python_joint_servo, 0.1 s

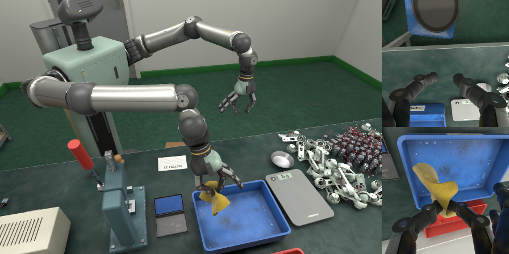R joints 108 7 -109 40 -74 9 75, 794 -154 167, 40 -4 -92, 60 76 23, 0, tips 0 -12 145, 23 78 145, 0 7 147, -23 78 145. L joints 118 28 -123 58 -76 34 -23, 692 297 163, 12 -14 -98, 79 61 1, 22, tips 0 21 145, 23 -102 129, 0 -19 147, -23 -102 129. Torso joints 558. Camera 941 -516 759, -42 63 -65, 83 55 0
right.servo_j([1.884, 0.128, -1.894, 0.701, -1.297, 0.158, 1.316])
right.gripper.move(0.000)
right.move_thumb(0.000, -0.012, 0.145)
right.move_index(0.023, 0.078, 0.145)
right.move_middle(0.000, 0.007, 0.147)
right.move_ring(-0.023, 0.078, 0.145)
left.servo_j([2.052, 0.497, -2.144, 1.012, -1.331, 0.594, -0.404])
left.gripper.move(0.022)
left.move_thumb(0.000, 0.021, 0.145)
left.move_index(0.023, -0.102, 0.129)
left.move_middle(0.000, -0.019, 0.147)
left.move_ring(-0.023, -0.102, 0.129)
torso.move(0.558)

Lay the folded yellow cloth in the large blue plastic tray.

right.servo_j([1.848, 0.141, -1.890, 0.677, -1.293, 0.134, 1.365])
right.move_thumb(0.000, 0.006, 0.137)
right.move_middle(0.000, -0.020, 0.132)
left.move_thumb(0.000, 0.022, 0.145)
left.move_index(0.023, -0.103, 0.129)
